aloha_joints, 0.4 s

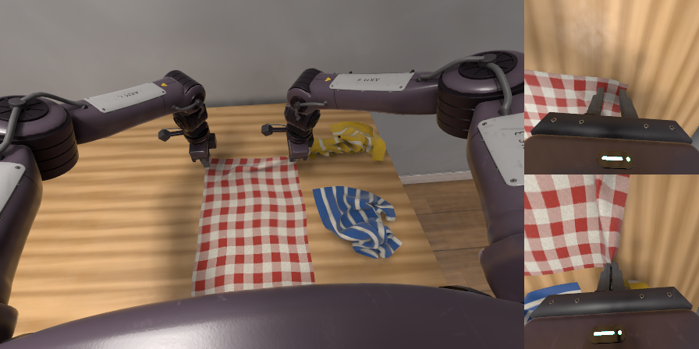R joints 88 23 -117 72 -59 1 52, 580 -150 885, 12 0 -99, 99 -2 12, 2. L joints 82 13 -111 54 -64 4 42, 607 126 874, 7 0 -100, 100 -2 7, 28. Torso joints 814. Base. Head -6 57. Camera 127 -6 1511, 53 -5 -84, -10 -100 0
[1.436, 0.234, -1.936, 0.935, -1.116, 0.071, 0.736, 0.25, 1.535, 0.394, -2.039, 1.248, -1.028, 0.019, 0.911, 0.02, 0.814, 0.000, 0.000, 0.000, -0.099, 0.999]

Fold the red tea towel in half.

[1.323, -0.068, -2.091, 0.368, -1.127, 0.345, 0.572, 0.25, 1.536, 0.396, -2.039, 1.252, -1.028, 0.017, 0.912, 0.03, 0.814, 0.000, 0.000, 0.000, -0.098, 0.998]
